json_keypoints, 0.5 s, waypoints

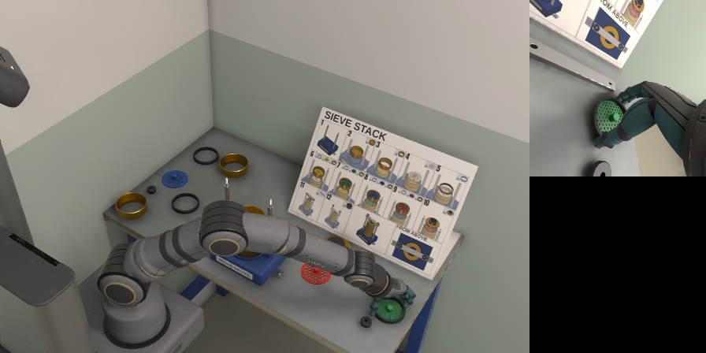R 430 -445 15, 0 0 -100, 82 -58 0, 70, tips 12 -3 105, 18 78 106, 4 79 106. Base. Camera -506 -713 1207, 63 42 -65, 56 -83 1
{"arm": {"points": [429.9, -444.6, 134.6, 393.4, -418.9, 14.5, 466.8, -470.7, 14.7], "thumb": [11.7, -3.4, 104.6], "index": [18.0, 78.5, 106.1], "middle": [3.9, 79.4, 105.6]}, "base": [0.0, 0.0, 0.000]}

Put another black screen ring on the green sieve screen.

{"arm": {"points": [429.6, -444.7, 134.4, 388.7, -415.8, 14.3, 470.8, -473.8, 14.4], "thumb": [12.1, -11.8, 102.8], "index": [18.3, 87.7, 104.4], "middle": [3.9, 90.0, 105.0]}, "base": [0.2, 0.2, 0.000]}
